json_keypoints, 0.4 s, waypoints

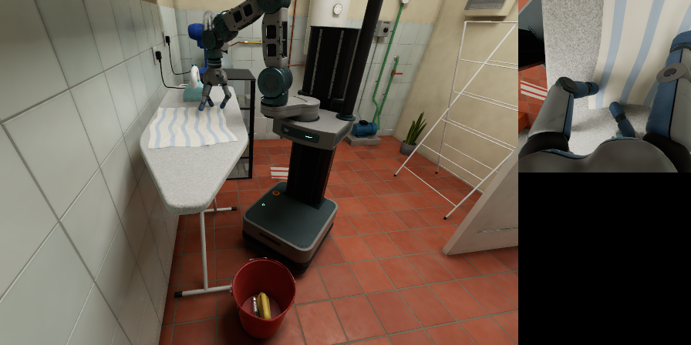R 262 -344 897, 0 0 -100, 22 -97 0, 33, tips 0 -27 157, 124 0 138, 0 26 157, -124 0 138. Camera 1037 425 1229, -70 -46 -55, -58 82 4
{"arm": {"points": [262.8, -344.3, 1017.3, 256.5, -318.4, 897.3, 268.4, -370.5, 897.3], "thumb": [0.0, -26.7, 157.3], "index": [123.9, 0.0, 138.3], "middle": [0.0, 25.7, 157.2], "ring": [-124.0, 0.0, 138.2]}}

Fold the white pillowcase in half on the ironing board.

{"arm": {"points": [262.8, -344.6, 1015.3, 257.5, -323.1, 895.3, 267.4, -365.8, 895.3], "thumb": [0.0, -21.7, 157.3], "index": [124.5, 0.0, 138.4], "middle": [0.0, 21.7, 157.2], "ring": [-124.7, 0.0, 138.3]}}
